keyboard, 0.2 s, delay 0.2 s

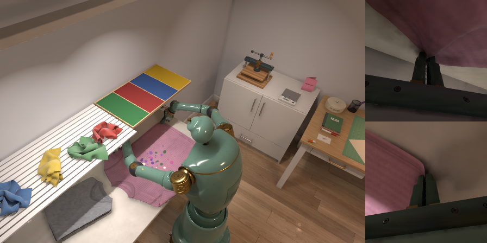R -55 1505 1495, -50 86 -4, -7 0 100, 3. L -426 1504 1178, -64 76 7, -10 1 -99, 5. Base. Camera 2302, 5 70 71, 100 -8 0

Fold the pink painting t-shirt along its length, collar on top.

R> d1 r2 i1 q1 L> d1 r3 s1 i1 q1
